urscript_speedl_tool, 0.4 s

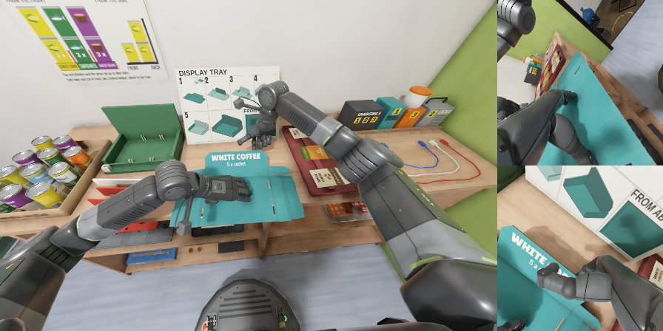R 37 439 452, -2 82 -57, -17 55 81, 6, tips 85 30 75, 24 57 126, 6 44 74, -10 40 66, -21 39 60. L -68 488 284, -3 95 32, -99 1 -12, 96, tips 12 19 120, 22 -119 118, 2 -124 123, -14 -118 118, -31 -112 97. Base. Head -5 44. Camera 496, 0 74 67, 100 -1 0

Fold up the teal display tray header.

speedl(in_tool([0.008, -0.063, -0.003, -0.12, 0.01, -0.02]), a=5) # right
rq_move(250) # right
set_thumb([0.000, 0.000, 0.000]) # right
set_index([0.000, 0.000, 0.000]) # right
set_middle([0.000, 0.000, 0.000]) # right
set_ring([0.000, 0.000, 0.000]) # right
set_little([0.000, 0.000, 0.000]) # right
speedl(in_tool([0.000, 0.000, 0.000, 0.00, 0.00, 0.00]), a=5) # left
rq_move(0) # left
set_thumb([0.000, 0.000, 0.000]) # left
set_index([0.000, 0.000, 0.000]) # left
set_middle([0.000, 0.000, 0.000]) # left
set_ring([0.000, 0.000, 0.000]) # left
set_little([0.000, 0.000, 0.000]) # left
set_base([0.000, 0.000, 0.000])
set_head([0.00, 0.00])
